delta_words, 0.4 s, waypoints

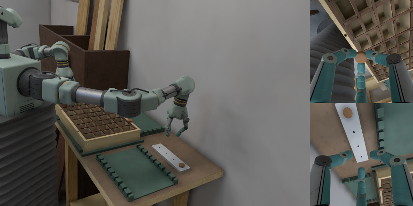R 142 573 1111, -10 99 5, -98 -11 16, 42, tips 0 -29 147, 25 14 147, -25 14 146. L -432 544 1397, 15 98 -8, 78 -8 62, 23, tips 0 19 146, 18 -10 146, -16 -10 146. Base. Camera 715, 4 37 93, 99 -11 0

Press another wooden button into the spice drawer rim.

R right 43 down 23 near 51 tipnear 1 tipright 1 open 1t500500500i501500501m500500501 L left 20 down 12 away 5 tipaway 4 cw 3 tipleft 9 close 15t500493497i490505495m509505496 B500500500
